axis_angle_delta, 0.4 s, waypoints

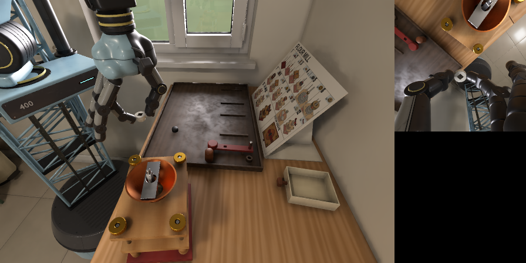R 577 73 1105, -1 -2 -100, -32 -95 2, 23, tips 0 -24 176, 30 100 173, 0 22 178, -30 106 172. Camera 912 -141 1364, -46 60 -66, 81 59 -3

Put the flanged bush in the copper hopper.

position: 10.9 -8.4 0.7; rotation: -0.11 -0.59 -0.80 0.6; gripper: 0.9; thumb: 0.0 0.5 -0.1; index: 0.0 0.0 0.0; middle: 0.0 -0.7 -0.3; ring: 0.0 0.6 -0.4
